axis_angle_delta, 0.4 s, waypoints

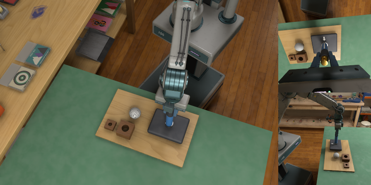R 551 257 168, 0 0 -100, -30 95 0, 28. Camera 980 495 1172, -36 -33 -87, -63 78 -3

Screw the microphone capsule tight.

position: 0.0 0.0 0.0; rotation: 0.00 0.00 -1.00 10.9; gripper: 2.3
